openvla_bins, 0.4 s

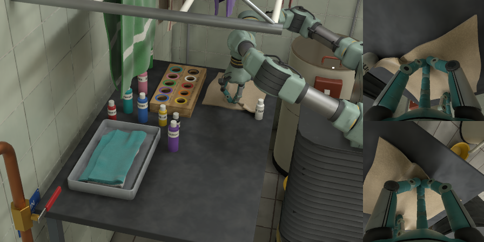R 240 -169 2014, -4 82 57, 97 16 -17, 3, tips 0 -16 144, 4 0 144, -9 -3 145. L 197 -78 1873, -3 81 59, -97 -17 18, 4, tips 0 16 147, 1 1 147, -13 0 150. Base. Camera 1027, 3 -82 -57

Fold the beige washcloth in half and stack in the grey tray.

128 127 128 128 128 128 0 128 133 128 126 127 128 128 128 128 128 128 127 128 128 128 0 128 120 128 128 128 128 128 128 128 128 128 128
